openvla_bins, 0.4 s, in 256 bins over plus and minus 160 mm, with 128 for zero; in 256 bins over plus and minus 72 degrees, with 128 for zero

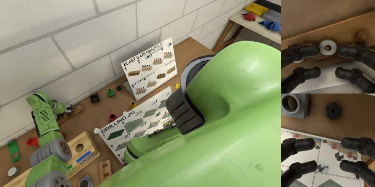R -8 318 619, 0 50 86, -65 66 -38, 33, tips 19 -24 131, 18 25 131, -18 24 131, -18 -24 131. L -511 133 835, -5 38 92, -95 27 -16, 21, tips 18 19 130, 18 -18 130, -18 -18 131, -18 18 130. Base. Camera 810, 0 -50 -86

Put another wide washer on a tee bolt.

128 128 128 128 128 128 66 128 128 128 128 128 128 128 128 128 128 128 128 128 128 128 128 128 128 43 128 129 128 128 126 128 128 133 128 128 123 128 128 128 128
